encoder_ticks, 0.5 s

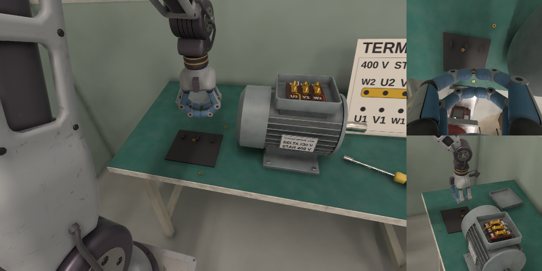R joints 7 15 120 0 45 72, 752 -54 158, 1 0 -100, 18 -98 0, 4, tips 19 -10 130, 18 10 130, -18 6 129, -18 -6 129. Torso joints 305. Base. Camera 275 -214 535, 70 23 -68, 25 -96 -7
2129,2216,3413,2051,2559,2872,4,19,-10,130,18,10,130,-18,6,129,-18,-6,129,305,0,0,2048

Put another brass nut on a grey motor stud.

2143,2189,3372,2048,2631,2832,0,19,-7,128,19,6,129,-18,3,127,-18,-3,127,305,0,0,2048
